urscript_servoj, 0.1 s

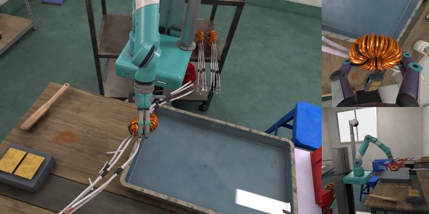R joints -17 22 111 -13 31 -11, 475 121 183, 33 6 -94, 86 40 33, 85, tips 0 -50 123, 10 51 124, -10 48 124. Torso joints 530. Camera 931 259 839, -64 -11 -76, -26 96 8
servoj([-0.3045, 0.3890, 1.9423, -0.2257, 0.5465, -0.1884])
rq_move(50)
set_thumb([0.000, -0.050, 0.123])
set_index([0.010, 0.051, 0.124])
set_middle([-0.010, 0.048, 0.124])
set_torso([0.530])

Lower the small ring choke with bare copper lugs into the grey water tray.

servoj([-0.4455, 0.3896, 1.9262, -0.3658, 0.5990, 0.1163])
rq_move(86)
set_thumb([0.000, -0.011, 0.118])
set_index([0.010, 0.017, 0.123])
set_middle([-0.010, 0.017, 0.122])
